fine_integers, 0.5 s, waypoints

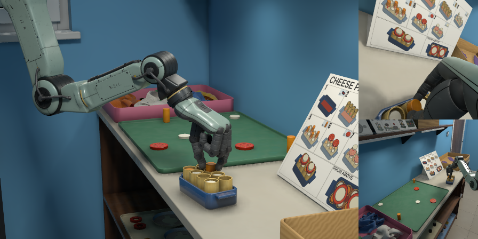R 277 -531 80, 0 0 -100, 40 -92 0, 9, tips 19 35 149, 21 74 150, 8 53 76, -13 51 67. Base. Camera -686 -1455 501, 66 71 -23, 73 -68 -2
27653,-53083,7989,-30760,-6339,42,946,1944,3510,14855,2094,7396,15019,814,5336,7577,-1343,5072,6741,0,0,0

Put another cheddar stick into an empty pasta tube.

27653,-53077,8002,-30706,-6324,-68,1286,1970,3283,14875,2088,7598,15053,811,5337,7566,-1340,5034,6807,19,4,8
